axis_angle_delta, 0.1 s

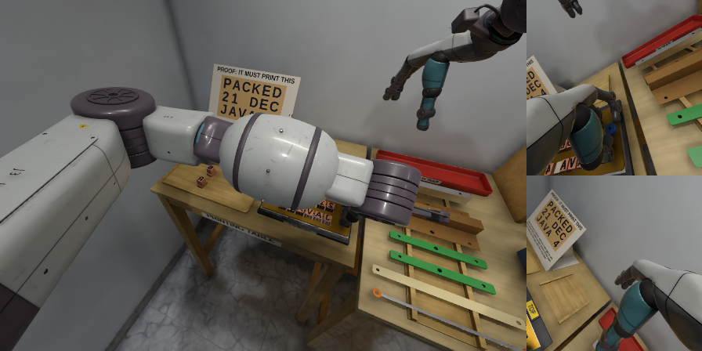R 685 -369 254, 0 0 -100, 100 0 0, 119, tips 21 -14 152, 30 130 154, 6 130 154. L 539 -242 30, 0 0 -100, -97 24 0, 5, tips 9 -38 133, 41 -73 135, 9 -55 90. Base. Head -3 46. Camera 243 -4 489, 70 -3 -72, -5 -100 0

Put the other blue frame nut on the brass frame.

right position: 0.0 0.0 0.0; thumb: 0.0 0.0 0.0; index: 0.0 0.0 0.0; middle: 0.0 0.0 0.0
left position: 0.0 0.0 0.0; rotation: -0.31 0.89 -0.34 0.1; gripper: 1.1; thumb: 1.0 0.4 0.0; index: -0.8 -0.6 0.0; middle: 0.0 0.0 -0.1
base: 0.0 0.0 0.0
